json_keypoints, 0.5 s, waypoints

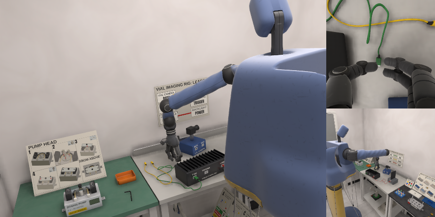R 800 -53 38, -10 1 -99, 99 -11 -10, 12, tips 0 -18 158, 15 16 160, -15 17 160. Base. Camera -505 833 860, 81 -52 -29, -56 -82 -11
{"arm": {"points": [812.6, -54.0, 157.8, 784.2, -51.0, 40.1, 816.0, -54.6, 36.8], "thumb": [0.0, -18.3, 158.5], "index": [15.2, 16.4, 160.2], "middle": [-15.2, 16.5, 160.0]}, "base": [0.0, 0.0, 0.000]}

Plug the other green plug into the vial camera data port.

{"arm": {"points": [819.6, -49.4, 127.1, 785.7, -44.7, 10.9, 818.0, -48.8, 6.0], "thumb": [0.0, -19.0, 158.8], "index": [15.2, 16.3, 160.3], "middle": [-15.2, 17.3, 159.9]}}
